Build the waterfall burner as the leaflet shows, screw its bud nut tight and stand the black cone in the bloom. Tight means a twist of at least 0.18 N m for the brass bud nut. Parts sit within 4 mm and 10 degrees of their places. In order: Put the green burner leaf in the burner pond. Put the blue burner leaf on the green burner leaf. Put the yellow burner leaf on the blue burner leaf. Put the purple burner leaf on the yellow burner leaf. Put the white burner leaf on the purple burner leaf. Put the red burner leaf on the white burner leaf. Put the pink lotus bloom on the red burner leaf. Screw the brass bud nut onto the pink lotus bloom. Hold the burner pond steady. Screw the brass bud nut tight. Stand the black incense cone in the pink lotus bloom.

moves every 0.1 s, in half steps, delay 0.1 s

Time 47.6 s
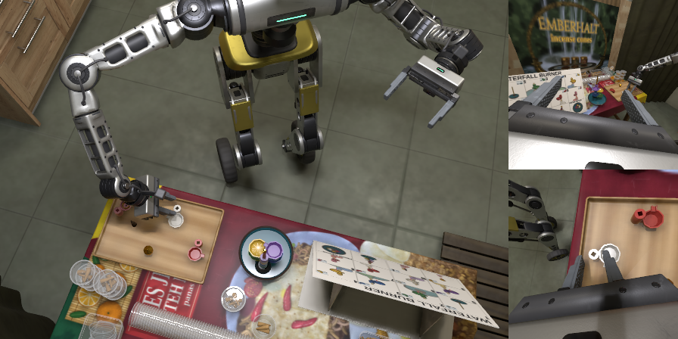C568 R445825355553585503505500400035e402732407 L590734383432513428429513569110e626778473

R512516500
R504504500
hold
R500500500500500500466
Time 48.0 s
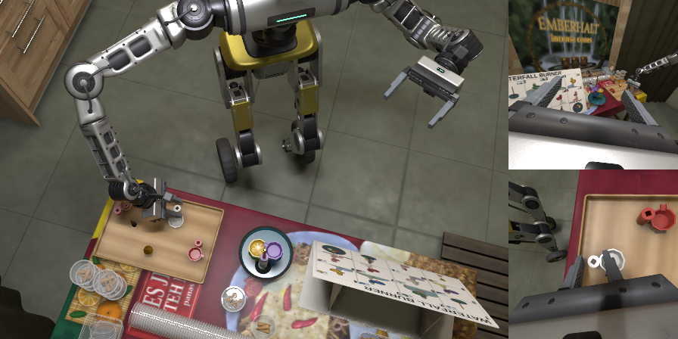C568 R448830355553585503505500400035e404734404 L590734383432513428429513569110e626778473

hold
hold
hold
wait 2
R500476500
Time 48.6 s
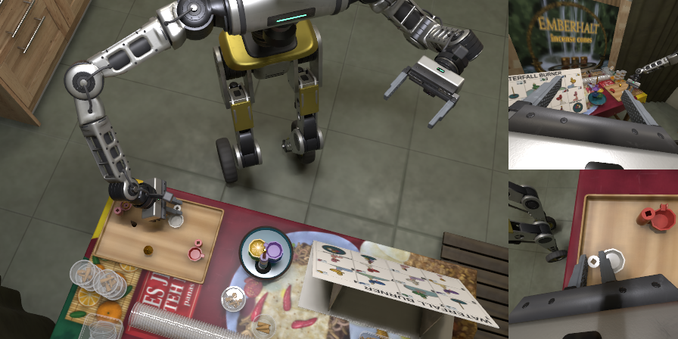C568 R448830355553585503505500400021e404734404 L590734383432513428429513569110e626778473

R502450497
R510430485500510500500
R521424475500522500500
R529438466500530500500
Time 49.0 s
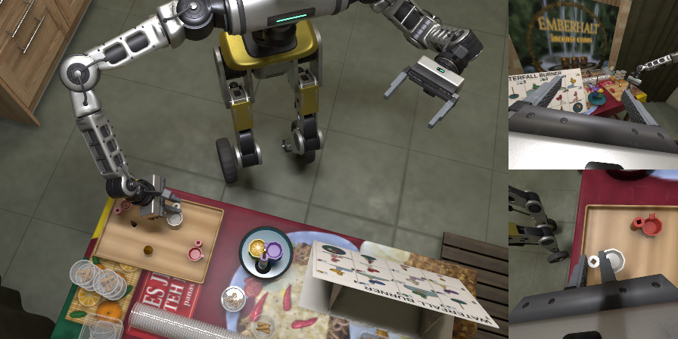C568 R449820354553585501502500400021e401730408 L590734383432513428429513569110e626778473

R534454458499534497500
R535462454499538497500
R535462454500538500500
R536460456500536500500
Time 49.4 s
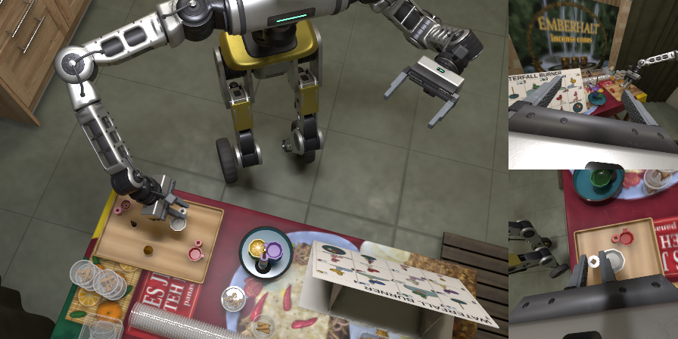C568 R456809345552585488476500403021e400728410 L590734383432513428429513569110e626778473

R534462458500538500500
R533464460500538500500
R533464460500538500500
R532466461500538500500
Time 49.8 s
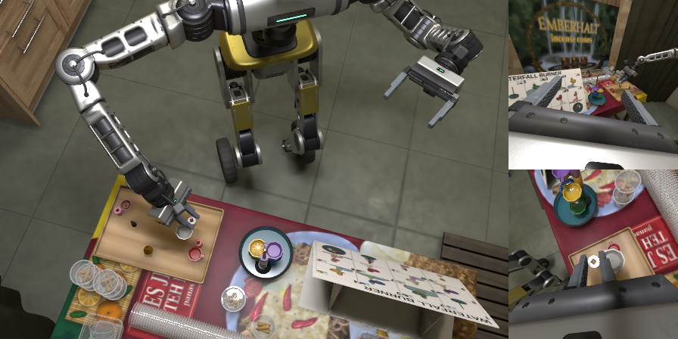C568 R464800336546585474450500413021e402727407 L590734383432513428429513569110e626778473

R533468464500538500500e516488472
R532470469500538500500e518486469
R532472473500538500500e518490469
R531476475500538500500e522492469
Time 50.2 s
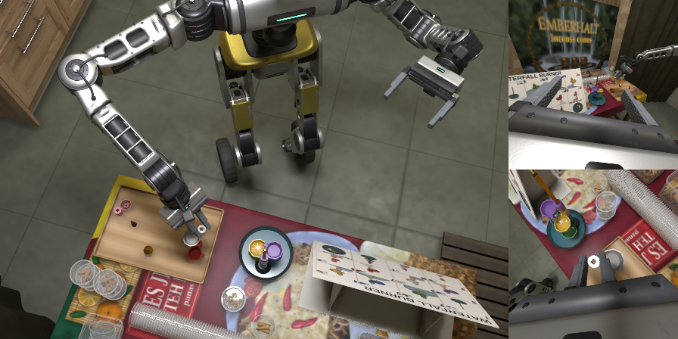C568 R471793328537585462428500431021e405725401 L590734383432513428429513569110e626778473

R531476475500538500500
R530478479501538498500
R530478479500538500500
R530478479500538500500
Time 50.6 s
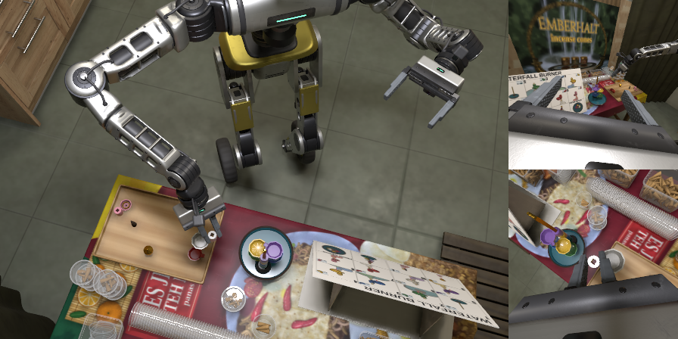C568 R478788323524585453411500454021e411723393 L590734383432513428429513569110e626778473

R532478480500538500500
R531478482500538500500
R531478482498538499500
R528480482500538500500e550484463
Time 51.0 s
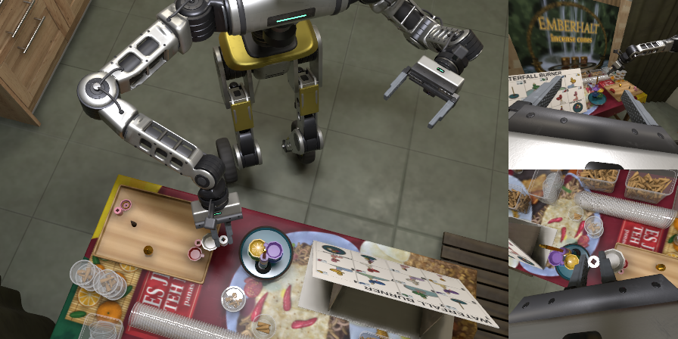C568 R485783318510585448402500481021e420721385 L590734383432513428429513569110e626778473

R530480484500536500500
R530482486500536500500
R530486491500538500500
R530486494500538500500
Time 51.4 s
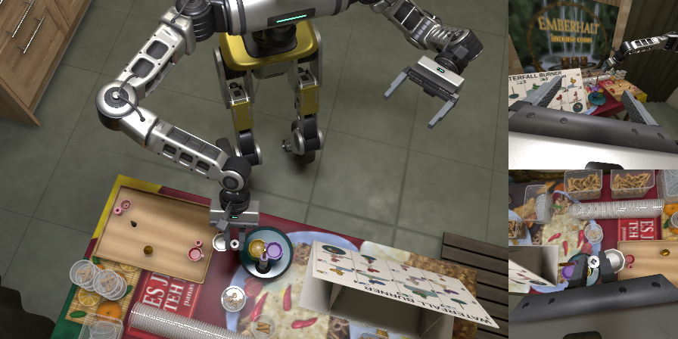C568 R491779315495585447400500509021e431719377 L590734383432513428429513569110e626778473

R529488495500536500500
R530490498500536500500
R531492501500538500500
R531494503500538500500
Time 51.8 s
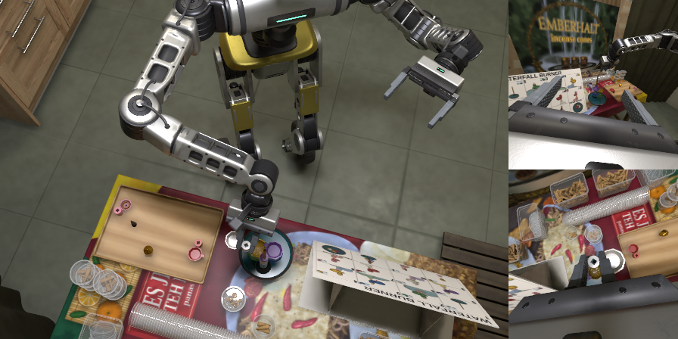C568 R498776314480585451407500537021e444718371 L590734383432513428429513569110e626778473

R530494505500536500500
R530494505500536500500
R530494505500536500500
R530494505500536500500
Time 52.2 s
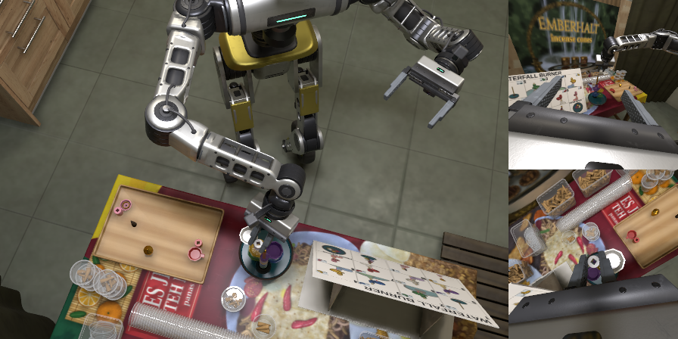C568 R504775315467585459422500562021e458718368 L590734383432513428429513569110e626778473

R530496505499534502500
R523496505499528502500
R517496504500518500500
R509498501500510500500
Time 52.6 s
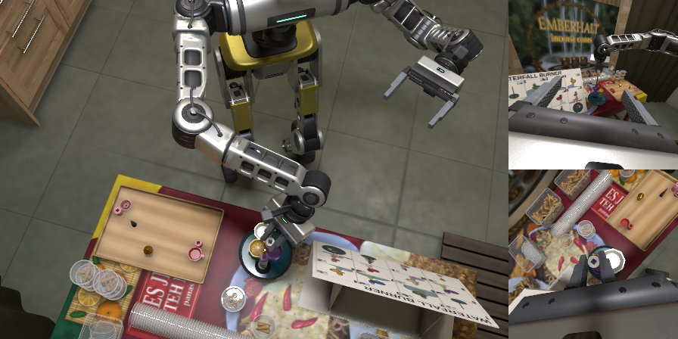C568 R511774316457585468440500580021e471719368 L590734383432513428429513569110e626778473

hold
hold
hold
hold
R490500493
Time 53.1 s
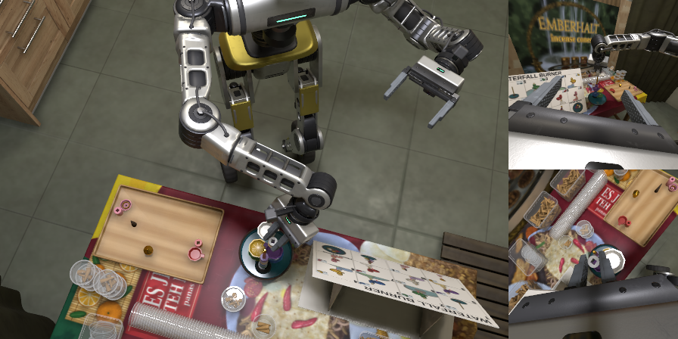C568 R512773316456585470444500583021e473720368 L590734383432513428429513569110e626778473

R482500488498500499500
R480502487
R483504489498502499500
R488508492
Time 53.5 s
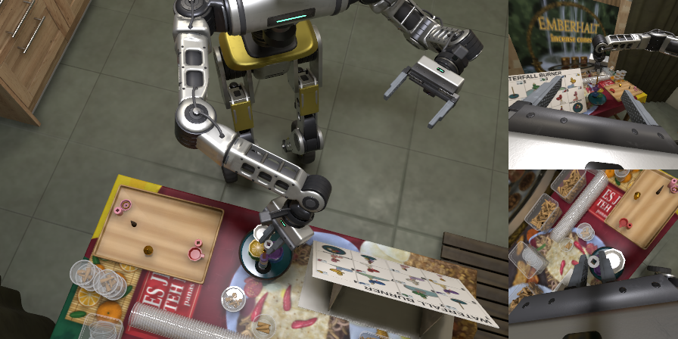C568 R509774314456585469444501583021e471720368 L590734383432513428429513569110e626778473

R495514497
R498518499
R500520500
R502522501
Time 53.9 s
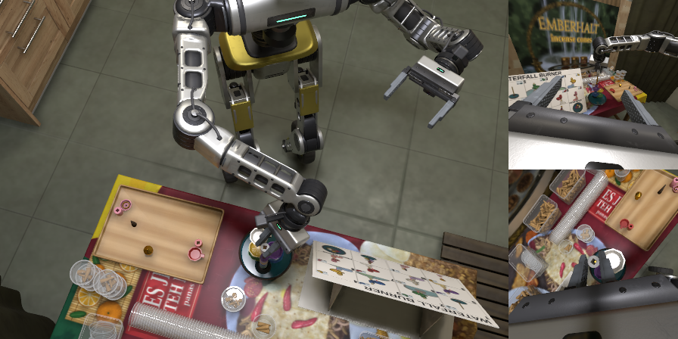C568 R507776313456585469444501583021e470721367 L590734383432513428429513569110e626778473

R500526500
R500538500
R500552500
R500564500e509526501
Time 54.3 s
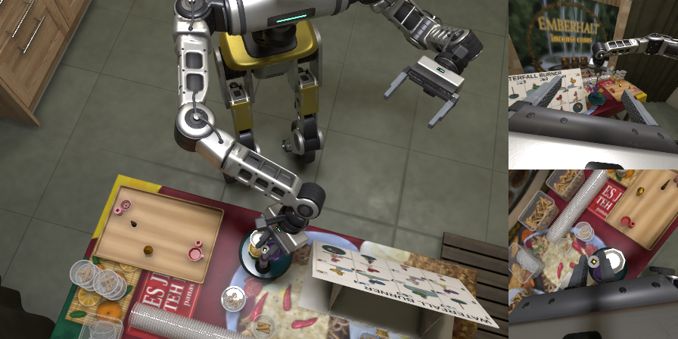C568 R507783313456585469444501583021e471724367 L590734383432513428429513569110e626778473

R500570500
R500554500
R500534500
R500514500
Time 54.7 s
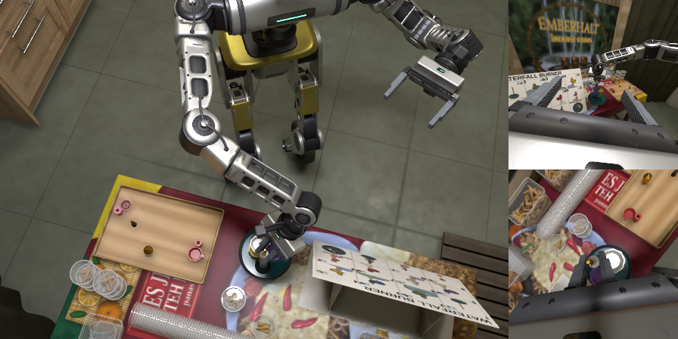C568 R507796313456585469444501583021e473731368 L590734383432513428429513569110e626778473

hold
hold
R500502500500500500513
hold
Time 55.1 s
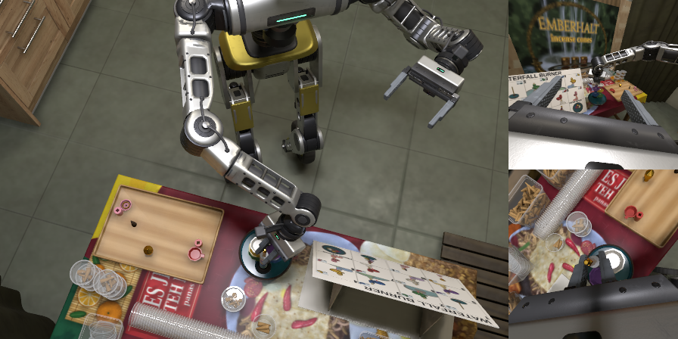C568 R507798313456584469444501583021e473732368 L590734383432513428429513569110e626778473

R500500500
hold
R502496501
R510480507
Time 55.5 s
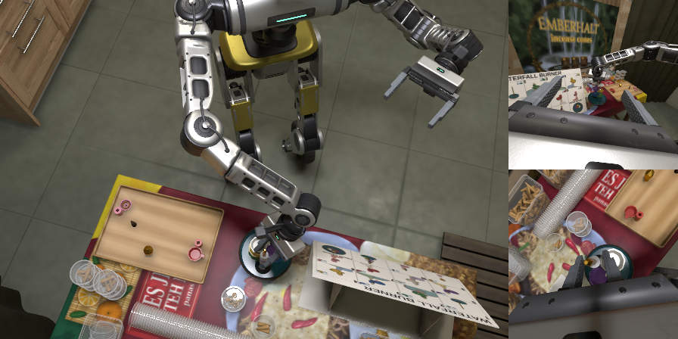C568 R507798313456584469444501583034e473732368 L590734383432513428429513569110e626778473

R517464518
R508458543499502502500
R488464566498504503500
R464486577497504505500
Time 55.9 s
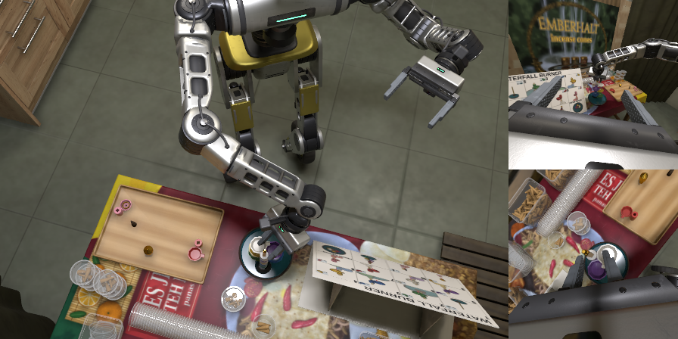C568 R509792318456584469445502583034e472728368 L590734383432513428429513569110e626778473

R446512579497506508500
R432530572497508508500
R424538563496508509500
R418546545498508511500
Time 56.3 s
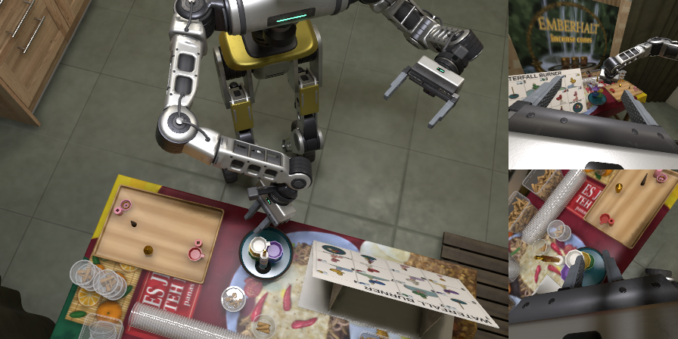C568 R499793334451581468448502585034e459727368 L590734383432513428429513569110e626778473

R415554524498508511500
R417560499496510509500e465520510
R423562479496508509500
R434566466497506508500
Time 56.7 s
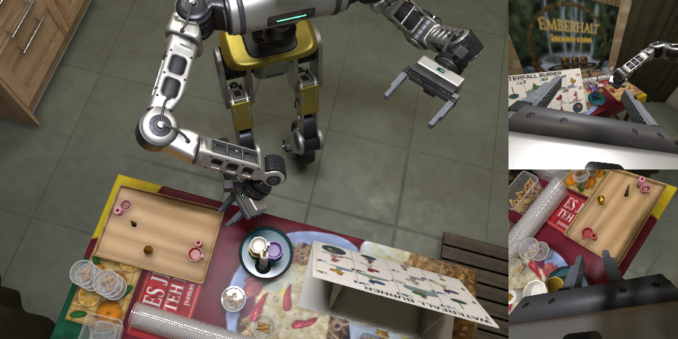C568 R481804340443576469453501588034e448732370 L590734383432513428429513569110e626778473

R447570463498504506500
R464560474498502503500
R482544488
R493522496
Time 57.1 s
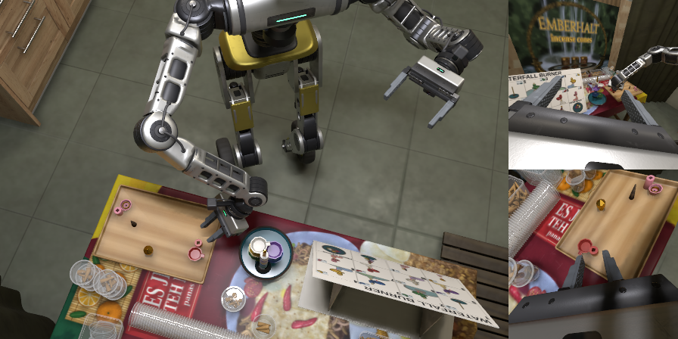C568 R469818333438573470456500590034e447739372 L590734382432513428429513569110e626778473

R499506497500500500500
hold
hold
R484520492
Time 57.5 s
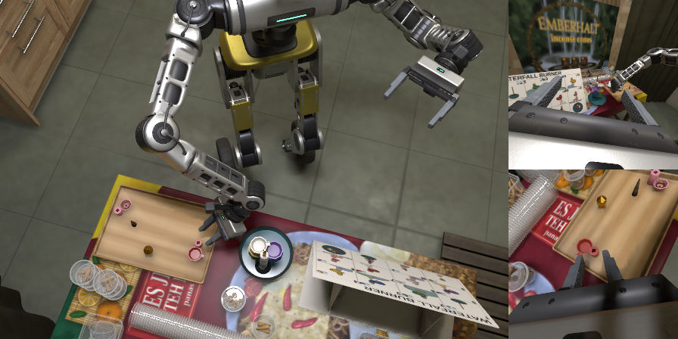C568 R468821332438573470456500590034e447740372 L590734383432513428429513569110e626778473

R468540484500502500500
R468540484
R477528488
R487514494
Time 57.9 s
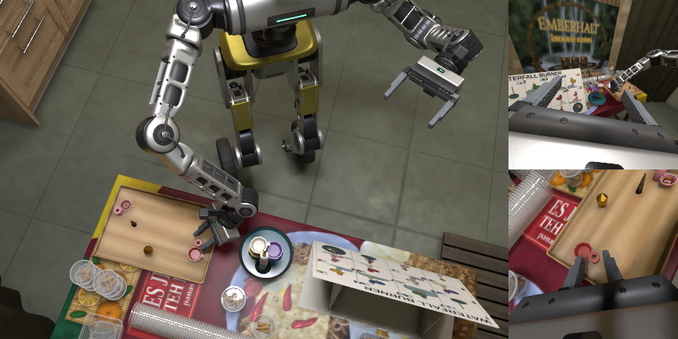C568 R463828330438573471457500590034e447743373 L590734382432513428429513569110e626778473

hold
hold
R502498501500500500466
hold
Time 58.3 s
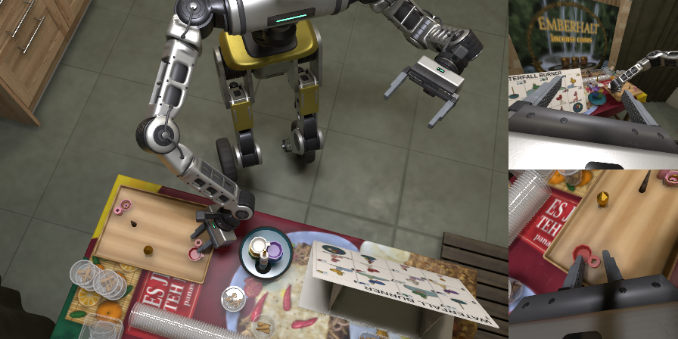C568 R461830329438573471457500590034e446744373 L590734383432513428429513569110e626778473

R500500500
hold
hold
hold
R500476500
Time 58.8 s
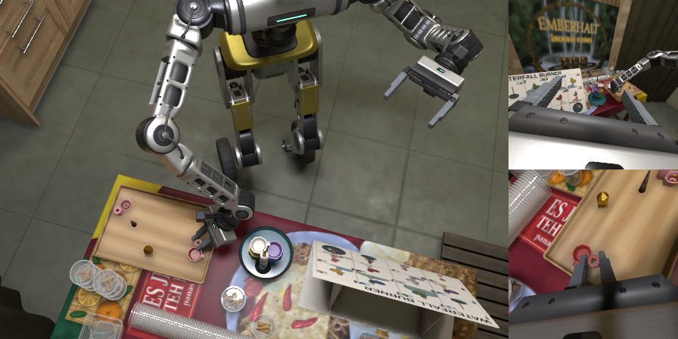C568 R461829329438573471457500590021e446744373 L590734383432513428429513569110e626778473

R501450498500498500500
R506430499500490500500e472454499
R509422501500480500500e466444502
R511430502500472500500e465452506
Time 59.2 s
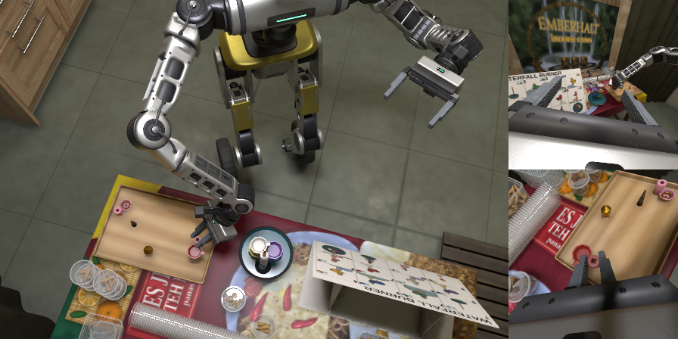C568 R462818329440573467452500588021e443738373 L590734383432513428429513569110e626778473

R513446501501466503500e471462508
R514454500499464502500
R516454501500464500500
R518454502500464500500
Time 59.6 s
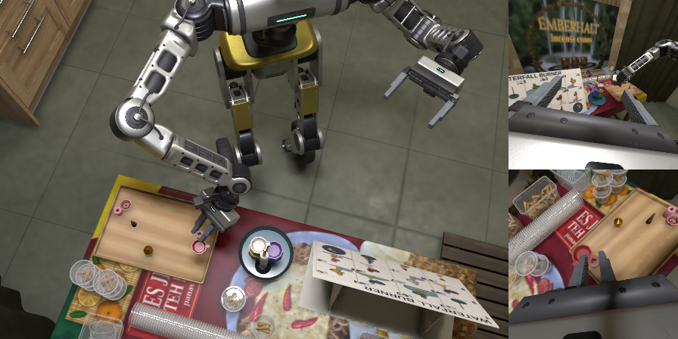C568 R465805329450572452431500573021e435729375 L590734383432513428429513569110e626778473

R518456502500464500500
R516456501500464500500
R516456501500464500500
R518458502500464500500
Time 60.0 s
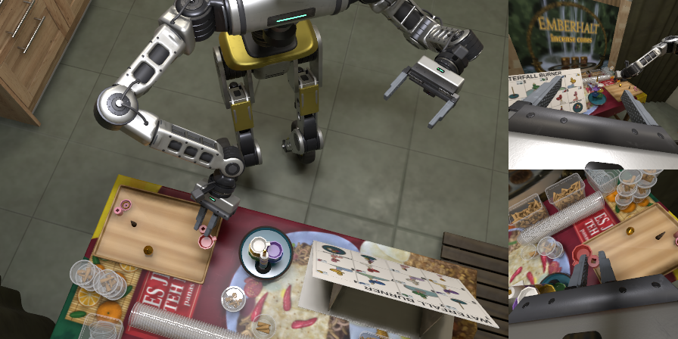C568 R469795330465572440414500551021e427723379 L590734383432513428429513569110e626778473

R519462500500464500500
R518466498500464500500e469476525
R517468496500464500500
R518470495500464500500
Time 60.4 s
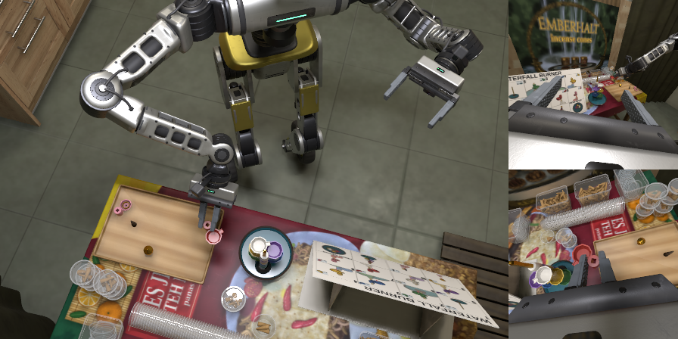C568 R473787329483572433403500525021e420718385 L590734383432513428429513569110e626778473

R519474493500464500500
R520476494500464500500
R519478493500464500500e473508528
R519480493500464500500
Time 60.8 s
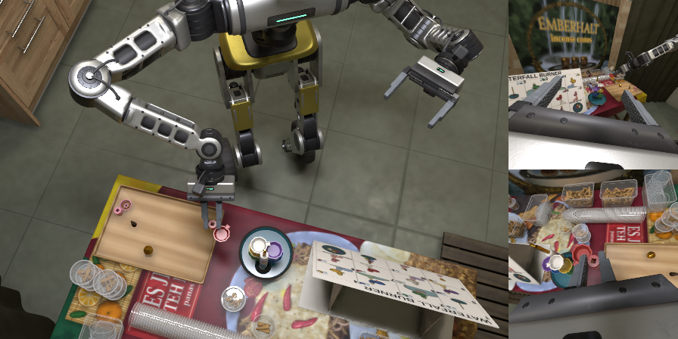C568 R477781328502572431400500497021e414716390 L590734383432513428429513569110e626778473

R517482492500464500500
R520480491498462499500
R519480493501462498500
R519480493500464500500
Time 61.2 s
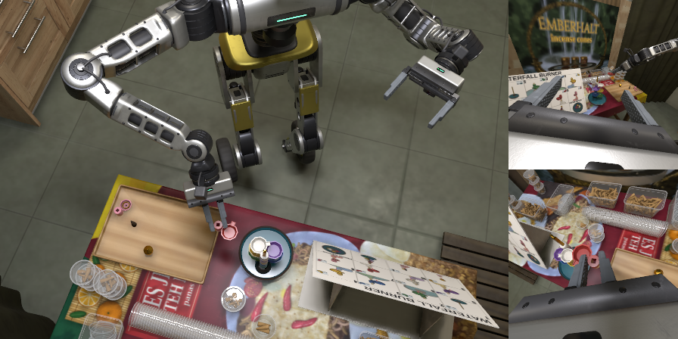C568 R481777327521572434405500469021e409717396 L590734383432513428429513569110e626778473

R518480495500464500500
R518480495500464500500
R518482495500464500500
R517486492500464500500
